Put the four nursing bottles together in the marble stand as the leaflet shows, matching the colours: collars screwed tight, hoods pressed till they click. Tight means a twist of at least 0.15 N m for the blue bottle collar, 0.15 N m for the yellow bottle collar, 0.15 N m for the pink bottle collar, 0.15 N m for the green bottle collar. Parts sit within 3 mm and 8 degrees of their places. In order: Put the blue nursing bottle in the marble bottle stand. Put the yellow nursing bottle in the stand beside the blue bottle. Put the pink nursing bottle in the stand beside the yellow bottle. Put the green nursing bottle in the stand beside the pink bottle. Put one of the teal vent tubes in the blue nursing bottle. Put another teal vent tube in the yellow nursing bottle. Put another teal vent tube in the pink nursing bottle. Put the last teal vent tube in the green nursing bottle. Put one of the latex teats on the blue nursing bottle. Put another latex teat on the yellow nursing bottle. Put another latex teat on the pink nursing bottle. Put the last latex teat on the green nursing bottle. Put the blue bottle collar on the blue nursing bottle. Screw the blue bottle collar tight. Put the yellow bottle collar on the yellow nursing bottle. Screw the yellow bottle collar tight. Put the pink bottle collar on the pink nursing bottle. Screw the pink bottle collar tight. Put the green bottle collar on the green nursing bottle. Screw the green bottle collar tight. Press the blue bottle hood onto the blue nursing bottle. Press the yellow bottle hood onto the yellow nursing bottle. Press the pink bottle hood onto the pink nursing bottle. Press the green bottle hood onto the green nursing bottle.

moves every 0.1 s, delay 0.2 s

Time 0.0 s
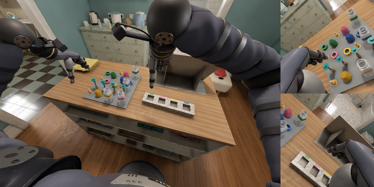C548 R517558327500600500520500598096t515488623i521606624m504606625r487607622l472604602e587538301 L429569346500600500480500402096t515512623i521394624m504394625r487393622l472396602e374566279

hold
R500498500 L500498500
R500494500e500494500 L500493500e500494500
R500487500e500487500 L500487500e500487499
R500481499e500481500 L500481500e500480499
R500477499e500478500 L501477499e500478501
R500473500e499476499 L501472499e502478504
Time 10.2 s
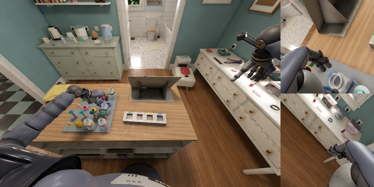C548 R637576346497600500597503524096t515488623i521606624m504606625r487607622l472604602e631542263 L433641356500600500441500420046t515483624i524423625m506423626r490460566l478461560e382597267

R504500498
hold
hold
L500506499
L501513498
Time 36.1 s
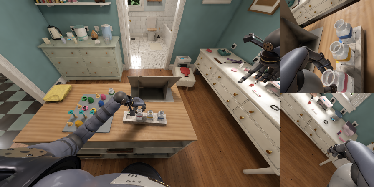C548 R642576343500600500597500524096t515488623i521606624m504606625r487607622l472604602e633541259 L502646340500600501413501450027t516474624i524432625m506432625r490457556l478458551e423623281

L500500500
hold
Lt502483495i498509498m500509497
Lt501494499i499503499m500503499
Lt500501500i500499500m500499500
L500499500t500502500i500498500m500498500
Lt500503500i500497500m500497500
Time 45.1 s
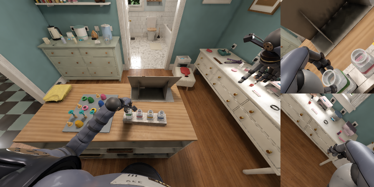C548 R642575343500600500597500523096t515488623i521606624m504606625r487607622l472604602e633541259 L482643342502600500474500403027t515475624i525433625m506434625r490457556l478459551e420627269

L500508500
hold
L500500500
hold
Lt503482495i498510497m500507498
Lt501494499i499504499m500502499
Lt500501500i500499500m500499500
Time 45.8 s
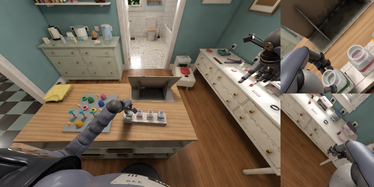C548 R642575343500600500597500523096t515488623i521606624m504606625r487607622l472604602e633541259 L482647342501600500474500403027t515475624i525433625m506434625r490457556l478459551e420628266

Lt500502500i500498500m500498500
Lt500503500i500497500m500497500
Lt500504500i500496500m500496500
Lt500507500i500492500m500491500r500502504l500500503
Li499494500l500501503
Lt500503500i499496500r500502507l501502506
Lt500501500r500500504l500501503
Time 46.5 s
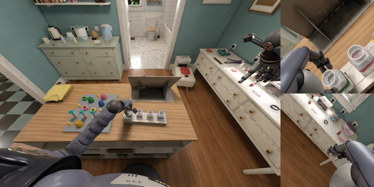C548 R642576343500600500597500524096t515488623i521606624m504606625r487607622l472604602e633541259 L482647342501600500474500403041t515482624i525425625m506426625r490458557l478459552e420628266

Lr500500503l500500503
L500499500r500500502l500500502
L500497500r500500502
L500489500r500500502
L498480500r500500502l500500501
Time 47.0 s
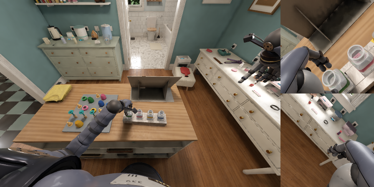C548 R642575343500600500597500524096t515488623i521606624m504606625r487607622l472604602e633541259 L482647342501600500474500403046t515484624i524423625m507422625r490459563l478460558e420628266

L490477500
L479479500501501500500r500501501
L466484499l501501501
L456491499
L451497499501500500500
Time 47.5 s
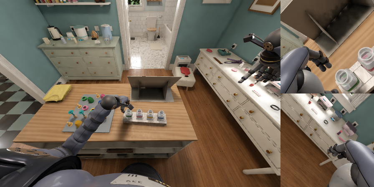C548 R642576343500600499597500524096t515488623i521606624m504606625r487607622l472604602e633541259 L475637342502600501473502404046t515484624i524423625m507422625r490460566l478460559e417626269

L450500499
L451503499
L452505500
L453509500501500501500
L457512499
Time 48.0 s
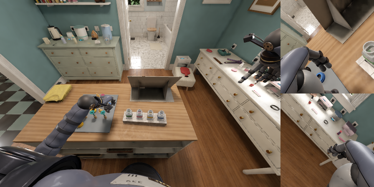C548 R642575343500600500597500524096t515488623i521606624m504606625r487607622l472604602e633541259 L447637341502600502473503404046t515484624i524423625m507422625r490460566l479461560e395615255

L470515499501500500500
L484516500
L494511500
hold
hold
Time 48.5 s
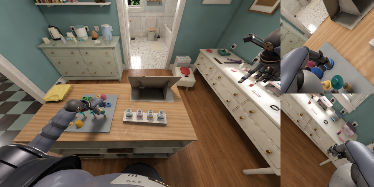C548 R642575343500600500597500524096t515488623i521606624m504606625r487607622l472604602e634541259 L433644341502600504473504404046t515484624i524423625m507422625r490460566l479461560e390611246

hold
Lt500496500i500504500m500503500
Lt500488500i500512500m500511500
Lt500488500
Lt500498500i500501500m500501500
Lt501491498i499504499m500504499r500500499l500500499
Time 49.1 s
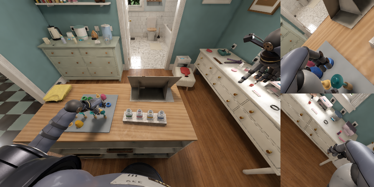C548 R642575343500600500597500524096t515488623i521606624m504606625r487607622l472604602e634541259 L433644341501600504473504404039t515480624i524427625m506426625r490460566l479461560e390611246

Lt500500499i500501500m500501500r500499500l500499500
Lt501490498i499507499m500506499r500500499l500500499
Lt501485496i499509498m499508498r500500497l500500497
Lt500502501i501500500m500500501r500500501l500500501
Lt500496499i500503499m500503499r500500499l500500499
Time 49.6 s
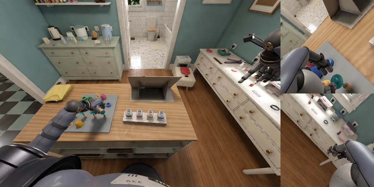C548 R642575343500600500597500524096t515488623i521606624m504606625r487607622l472604602e633541259 L433644341501600504473504404021t516471623i523435625m507433625r490460566l479461559e390611246

Lt499509503i501495502m500497502r500500502l500500502
L500505500i500497501m500499501
L500511500500500501500t499506502
L500513499
L500510499
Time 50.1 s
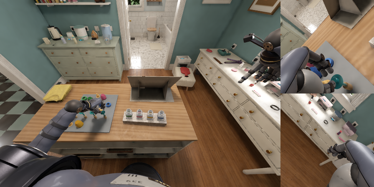C548 R642575343500600500597500524096t515488623i521606624m504606625r487607622l472604602e633541259 L433645341501600504473504404017t515468624i524437625m506436625r490460565l478461559e391611246

L500506500
hold
hold
hold
Lt500494500i500505500m500505500
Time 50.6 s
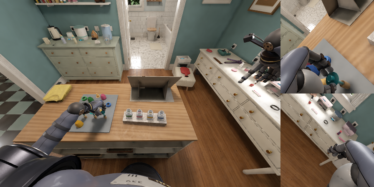C548 R642575343500600500597500524096t515488623i521606624m504606625r487607622l472604602e633541259 L433649341501600504473504404021t515471625i524435625m506435625r490460566l478461559e392612245

hold
Lt500494500i500505500m500505500
Lt500495500i500505500m500505500
Lt500499500i500505500m500505500
Lt500498499i500501499m500501499
Lt501492498i499502499m500502499r500500499l501500499
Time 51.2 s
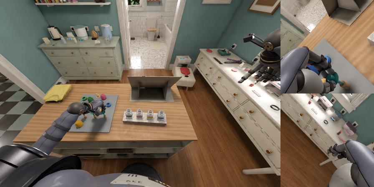C548 R642575343500600500597500524096t515488623i521606624m504606625r487607622l472604602e633541259 L433649341500600504473504404011t515466625i524440626m506440626r490460566l478461559e392612245

Lt501489497r500500497l501500497
Lt501490497i499503499m500503498
Li500504499m500504498r500500497
Lr500500497l500500498
Ll500500498
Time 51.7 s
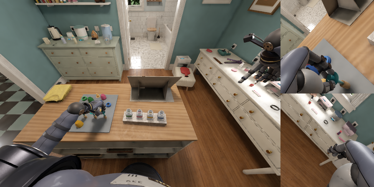C548 R642575343500600500597500524096t515488623i521606624m504606625r487607622l472604602e633541259 L433649341500600504473504404010t514465625i523441626m506441626r490460563l479461557e392612245

hold
L500494500r500499497l501499498
L500484500
L500474500
L500469500t502492498r499499499l500499499e494494509
